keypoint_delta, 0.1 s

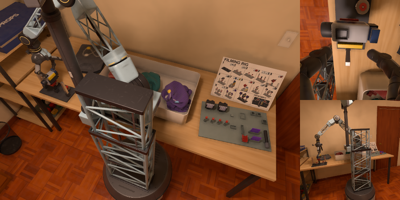R -694 940 973, -1 100 2, 39 -1 92, 68, tips 0 -47 176, 30 122 160, 0 44 178, -30 124 157. Base. Camera 1181, 0 79 61, 100 0 0

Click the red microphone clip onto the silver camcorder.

R511485504505499515493500487t500509500i500504497m500491500r500500500 B500500500
